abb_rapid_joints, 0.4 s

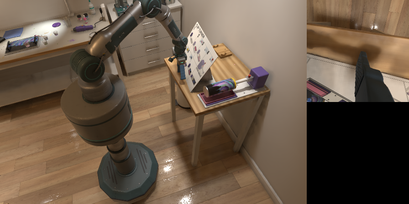R joints -20 63 87 0 29 32, 598 208 872, 0 0 -100, 20 98 0, 88. Torso joints 353. Base. Camera 124 -820 1843, 15 64 -75, 94 -34 -10
MoveAbsJ [-20.1,63.0,87.2,0.1,29.5,31.8], vmax, fine, tool0;
g_MoveTo 88.2;
Set_torso [352.5];
Set_base [0.0,0.0,0.0];

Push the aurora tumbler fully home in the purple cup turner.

MoveAbsJ [-19.8,63.7,85.7,0.1,30.2,31.5], vmax, fine, tool0;
